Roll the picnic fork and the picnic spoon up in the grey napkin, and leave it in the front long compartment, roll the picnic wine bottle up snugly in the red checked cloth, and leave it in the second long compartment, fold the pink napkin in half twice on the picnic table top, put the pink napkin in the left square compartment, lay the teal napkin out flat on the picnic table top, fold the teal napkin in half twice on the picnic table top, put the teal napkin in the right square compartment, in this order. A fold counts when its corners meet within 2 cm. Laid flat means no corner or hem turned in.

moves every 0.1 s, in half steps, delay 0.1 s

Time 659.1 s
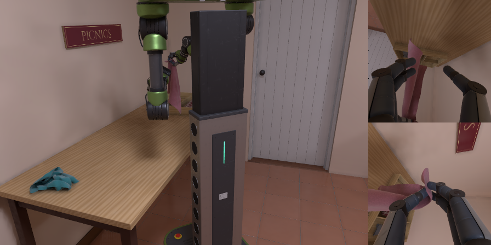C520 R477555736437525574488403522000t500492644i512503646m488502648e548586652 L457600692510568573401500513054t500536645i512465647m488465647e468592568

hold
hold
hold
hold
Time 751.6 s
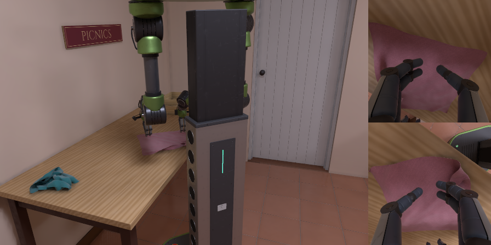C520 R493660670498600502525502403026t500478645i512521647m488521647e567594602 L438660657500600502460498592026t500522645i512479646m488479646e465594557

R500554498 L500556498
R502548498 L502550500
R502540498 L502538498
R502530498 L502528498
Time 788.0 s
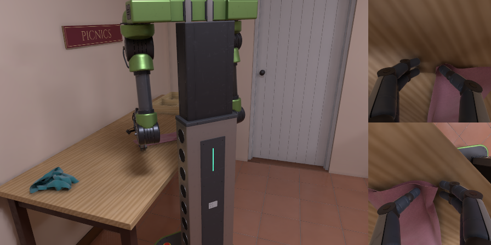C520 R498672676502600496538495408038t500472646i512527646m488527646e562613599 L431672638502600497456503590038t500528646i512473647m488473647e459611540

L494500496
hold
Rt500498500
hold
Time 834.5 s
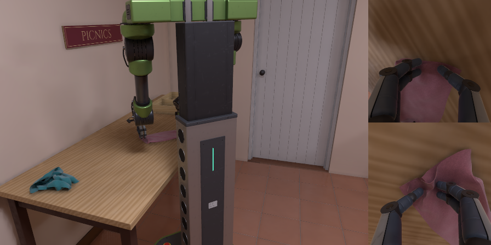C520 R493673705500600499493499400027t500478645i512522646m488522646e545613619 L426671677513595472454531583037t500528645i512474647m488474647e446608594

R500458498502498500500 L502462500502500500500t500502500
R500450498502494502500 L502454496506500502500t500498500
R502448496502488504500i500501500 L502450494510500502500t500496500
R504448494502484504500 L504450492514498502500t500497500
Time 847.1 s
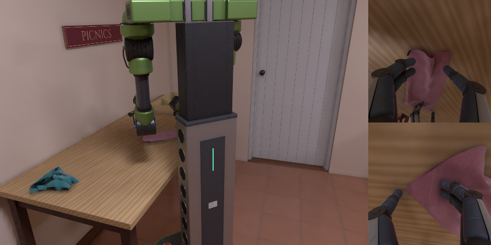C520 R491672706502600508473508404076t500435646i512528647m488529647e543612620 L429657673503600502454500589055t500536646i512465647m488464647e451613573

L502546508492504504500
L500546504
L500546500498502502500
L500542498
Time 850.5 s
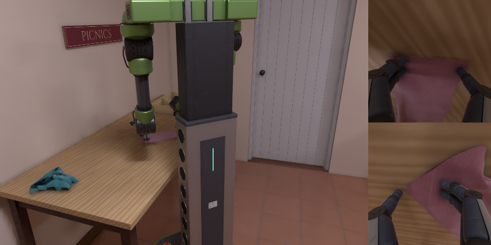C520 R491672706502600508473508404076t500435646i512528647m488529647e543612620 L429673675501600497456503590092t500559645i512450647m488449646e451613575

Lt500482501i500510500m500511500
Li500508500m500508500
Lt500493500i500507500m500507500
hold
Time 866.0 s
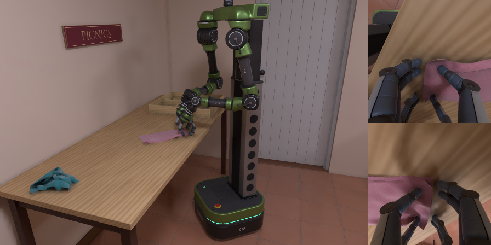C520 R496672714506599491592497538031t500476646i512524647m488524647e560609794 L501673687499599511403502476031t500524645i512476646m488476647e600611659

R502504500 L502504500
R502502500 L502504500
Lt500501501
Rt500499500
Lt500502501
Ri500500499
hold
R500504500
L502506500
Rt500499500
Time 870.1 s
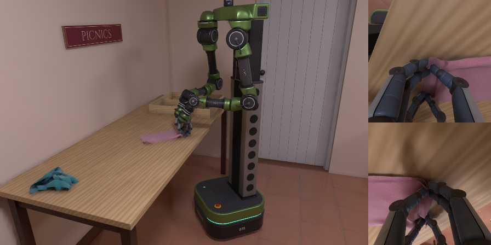C520 R492672712506599492592497538000t500492645i512505647m488503647e558610791 L497672686499599511403502476000t500508646i512489647m488495648e597611661

R498480500 L498480500
R496472500 L498476500500500500500t500489495i500509497m500511495
R496470500498500502500 L498472500t500492497i500504499m500509497
R494470500t500505498i500494498m500496498 L496472498498500502500t500493497i500503499m500508497
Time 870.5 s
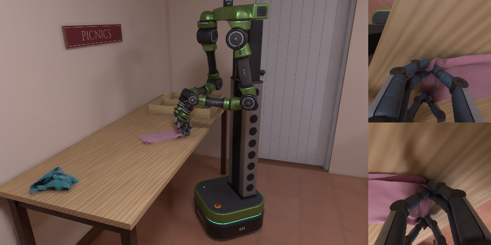C520 R492669712506599491592497538000t500494644i512504646m488500646e558610791 L497669686500599512403503476000t500507646i512492646m488495648e597611661

R494470498t500503499i500497499m500498499 L494470496500500504500
R492470498500500502500 L494470496
R490470496498500504500 L492470494
R490472496 L490472496498500502500
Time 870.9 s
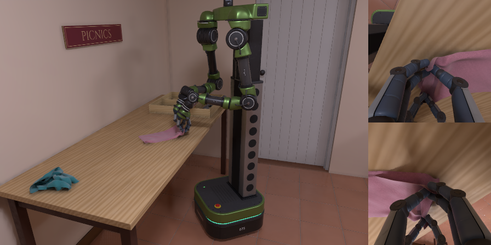C520 R490664712505599491592499538000t500493645i512504647m488501646e558611790 L496664686498599511403501476000t500508646i512492647m488495648e597611661

R490474496 L490476496
R492478496500500502500 L492480496498500502500
R494486498 L494484496
hold
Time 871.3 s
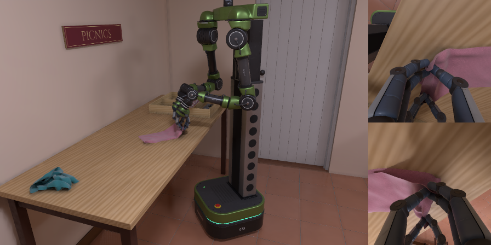C520 R488660711504599490592500538000t500493645i512504647m488501646e558611789 L494660685497599511403500476000t500508646i512492647m488495648e596612662

R500496500
L500498500
hold
hold
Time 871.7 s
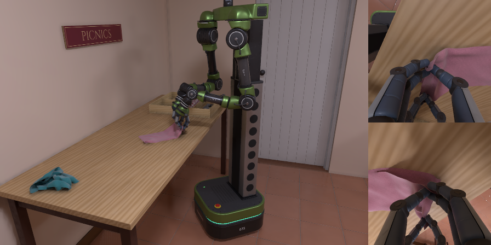C520 R488660711504599490592500538000t500493645i512504647m488501646e558611789 L494659685497599510403500476000t500508646i512492647m488495648e595612662

hold
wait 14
R498494498 L500494500
R494490498 L496488498
R488482496 L492480496
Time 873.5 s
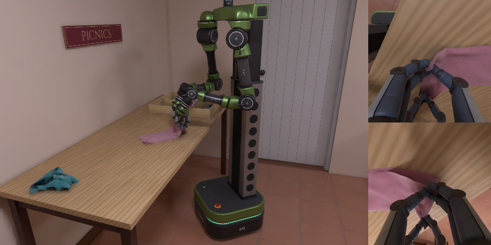C520 R488659711504599490592500538000t500493645i512504647m488501646e557611789 L493659684497599510403500476000t500508646i512492647m488495648e595612662

R484478494500500498500 L488476494
R478472492 L484468494502500498500
R474466490 L480464492
R468462488502500498500 L474460490
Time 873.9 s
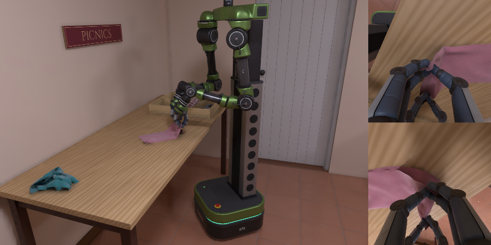C520 R484655710504599490592500538000t500493645i512504647m488501646e555612785 L491654683498599511403501476000t500508646i512492647m488495648e592612663

R464460486502500496500 L468458488500500496500
R458460484 L462458486
R456460483502500496500 L458458484500500496500
R452460483502500496500 L456462485502500496500
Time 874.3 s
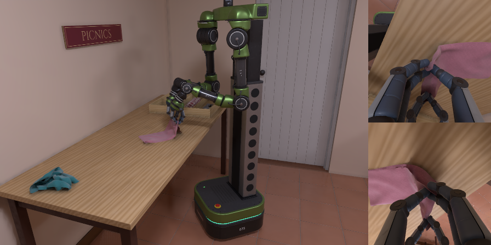C520 R477648707507599491592497538000t500493645i512504647m488501646e549613778 L485647681500599511403503476000t500508646i512492647m488495648e584613665

R452460483502500494500 L454464485502500494500
R450464481502500494500 L452468485502500494500
R448470481502500494500 L450474485502500494500
R446480483 L450482483502500494500
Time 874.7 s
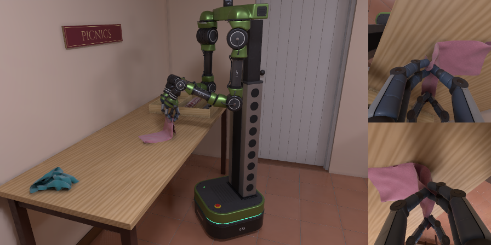C520 R469643704510599492592494538000t500493645i512504647m488501646e541614770 L476642679503599513403506476000t500508646i512492647m488495648e573614667

R446488483502500494500 L448490483
R446496483502498494500 L448496483502500494500
R444500481502498494500 L448500481502502494500
R444504481502498494500 L446504481502502494500
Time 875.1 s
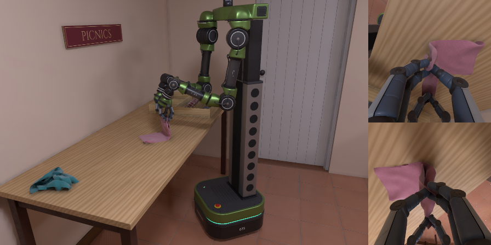C520 R460642701514599493592490539000t500493645i512504647m488501646e532613763 L467641676507599514403510477000t500508646i512492647m488495648e562612667

R444506481502500494500 L444506481502500494500
R446508483502500494500 L446508483502500494500
R448508485502500494500 L450512485502500494500
R450512485502500494500 L452518487502500494500
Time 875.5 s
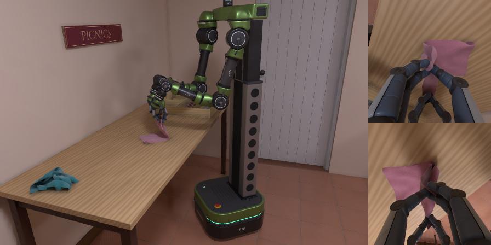C520 R450643698518598495591485539000t500493645i512504647m488501646e523610757 L458643673511598515404514477000t500508646i512492647m488495648e552610667

R452518485502500494500 L454522487502500494500
R452526485502500494500 L456528485502502494500
R454532487502498494500 L458530482502502494500
R458534486502498494500 L460532484502500494500
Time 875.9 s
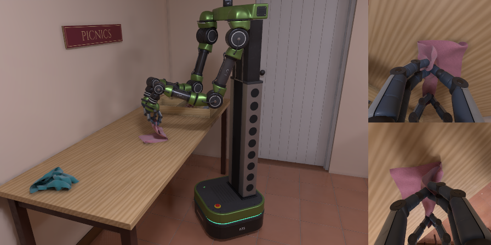C520 R442647695522597496590481539000t500493645i512504647m488501646e515607752 L450648670515597516404519478000t500508646i512491647m488495648e543607666

R462536488 L466532486502500496500
R470532490502500496500t500504498i500496498m500496498 L472530490502500496500
R476528492t500503499m500497499 L478528492
R482522494502500498500 L484522494500500498500
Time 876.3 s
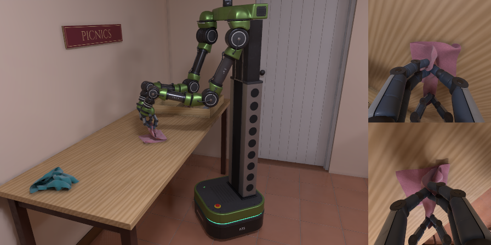C520 R436653694525597498589478539000t500493645i512504646m488501646e510605749 L445653668518597517405522478000t500508646i512491647m488495648e538605665

R486518494 L488516496
L492508498
L496504500500500500500
hold
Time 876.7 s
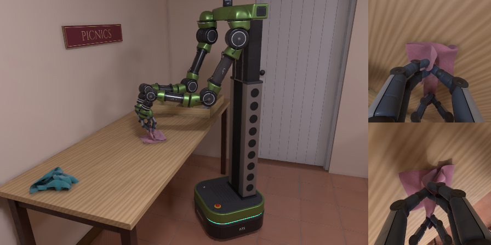C520 R434655693526597498589477539000t500493645i512504646m488501646e508604748 L443655668519597517405523478000t500508646i512491647m488495648e535604665

hold
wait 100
R498502500 L500502500
R494506498500500498500 L496506498500500498500
R488512496 L492512498
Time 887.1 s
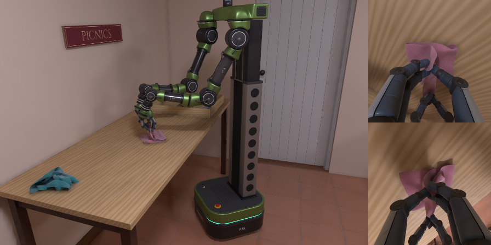C520 R433656693526597498589477539000t500493645i512503646m488501646e507603748 L443656668519597517405523478000t500508646i512491647m488495648e535604665

R484516494500500496500 L486516496502500498500
R480518492 L486520496502502498500
R478518490 L484522494502502498500
R480520490500500498500 L486522494
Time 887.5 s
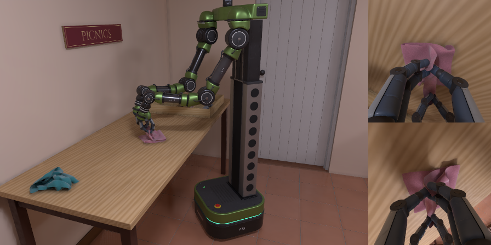C520 R430659691528596498589475539000t500493645i512503646m488501646e503601746 L440659667521596518405525479000t500508646i512491647m488495648e532602665

R480522490502498498500 L486522494500500496500
R482524492502498496500 L488522496
R482524492 L486522494500500496500
R482524492500500496500 L488524494
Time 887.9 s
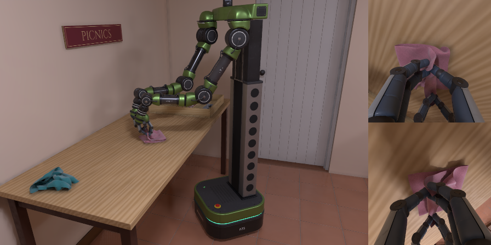C520 R427663690530595499588473540000t500493645i512503646m488501646e499598743 L437663666523596518406527479000t500508646i512491647m488495648e527599664

R482524492 L488522494502500498500
R482526494502500498500 L490522494502500498500
R484524496502500498500 L492522496502500496500
R488520498 L494518496
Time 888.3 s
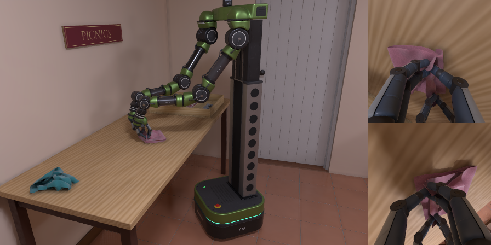C520 R423668689532595500587471539000t500493645i512503646m488501646e494594741 L435667665525595519406529480000t500508646i512491647m488495648e523597663

R492514498500500498500 L496514498
L498508500
hold
hold
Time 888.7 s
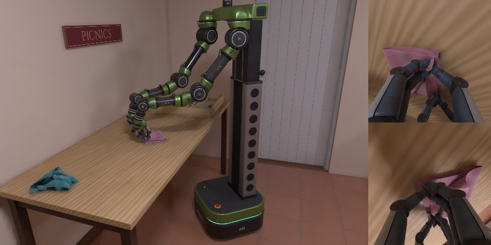C520 R422670688533594500587470539000t500493645i512503646m488501646e491591739 L434669665526595519407530480000t500508646i512492646m488495648e522595663

hold
R504498502500500502500
R508498504
R512498506500500504500 L504500500500500502500
R514498508 L506498500498500504500
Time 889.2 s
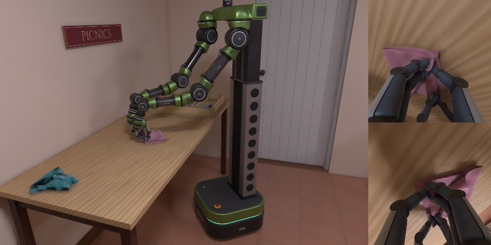C520 R423670689532595500587471539000t500493645i512503646m488501646e493593740 L434669665526595519407529480000t500508646i512492646m488495648e522596663

R514498508498500504500 L508498500
R516498508 L506498500498500504500
R514500508498500504500 L506500500
R512498506 L504500502500500502500
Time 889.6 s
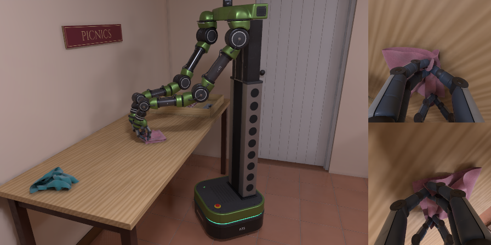C520 R425670690530595499588473540000t500493645i512503646m488501646e496596742 L435669665524595518406527480000t500508646i512492646m488495648e524597663

L504500502500500502500
R506498502
hold
hold
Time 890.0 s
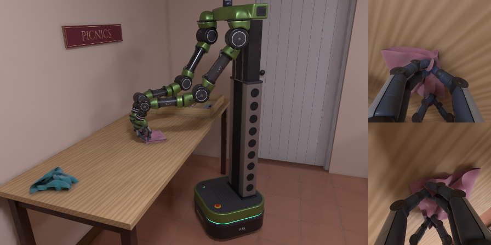C520 R426670690529596499588474540000t500493645i512503646m488501646e498597743 L435670665523596518406527480000t500508646i512492646m488495648e525598663

hold
R502496502i500497499 L502498500t500493497
R502496502500500502500t500499500i500502500m500503500 L502496500500500502500t500498498i500499499m500502497
R500496502t500491500i500511500m500513500 L500496498t500508499i500492500m500492498
R500496502498502504500t500486501i500517501m500515500 L500496498498500504500t500514499i500488500m500485498
R498496500498502504500t500486500i500516500m500518500 L496496498498500504500t500515500i500488500m500483499
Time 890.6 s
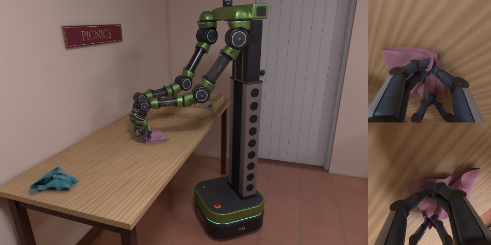C520 R425669690528596499588474540001t500489645i512508646m488507646e498598743 L435669665522596518406526480003t500511645i512488646m488493646e525598663

R496496500498502506500t500491500 L496496498498500506500t500509500i500493500m500489500
R492496498498500506500t500496500 L494496498498500506500
R490496498498500506500 L492496496498500508500
R490496498498500506500 L492496494498498508500
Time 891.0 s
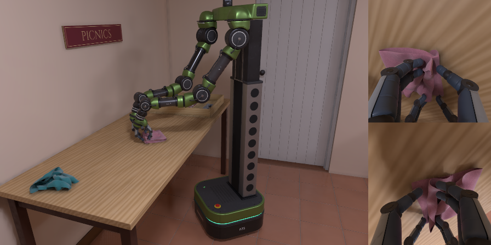C520 R424669690525597498589477539026t500478645i512521646m488521646e499598744 L434669664519597517405523479026t500522645i512479646m488479646e526598663

R488496498498502508500 L492498494498498508500
R484496496496502510500 L488498492496498510500
R482496496496502514500 L484496492494498514500
R480496494494502516500 L480496490494498516500
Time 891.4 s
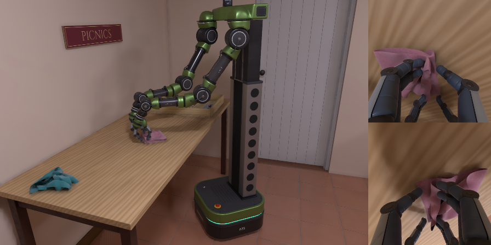C520 R422669690521598496590482539027t500477645i512522646m488522646e499598744 L432669663514598516404518478026t500522645i512479646m488479646e527599663

R478496494494502516500 L478496488494498516500
R480498494494502516500 L480496488494498516500
R480496498494502516500 L486494486494498516500
R486486504496502516500 L492486484494500514500
